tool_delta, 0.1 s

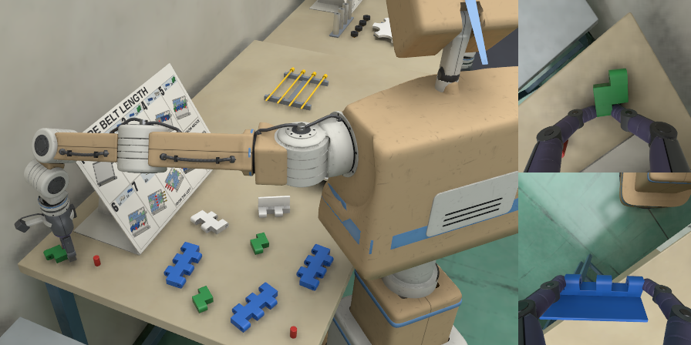R 526 855 1408, -4 99 12, -93 1 -37, 92, tips 0 -55 146, 0 54 147. L -437 953 939, -4 99 11, -50 -11 86, 13, tips 0 15 145, 0 -15 145. Base. Camera 1830, 0 61 79, 100 0 0

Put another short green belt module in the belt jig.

R500500500500500500485t500525499i500462496 L500500500500500500487t500490496i500516493 B500500500
